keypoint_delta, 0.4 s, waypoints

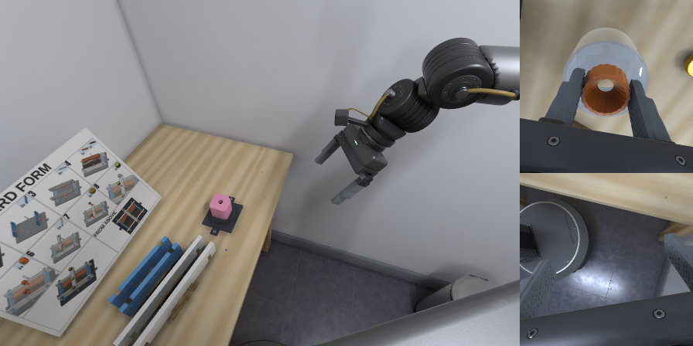R 159 429 360, -50 87 -7, -14 0 99, 110. L -694 598 -198, 0 100 0, 99 0 -15, 43. Base. Head -14 49. Camera 684, 0 75 66, 100 0 0

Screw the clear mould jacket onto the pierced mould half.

R500500500 L500491500490500501510501498 B500500500 E500500
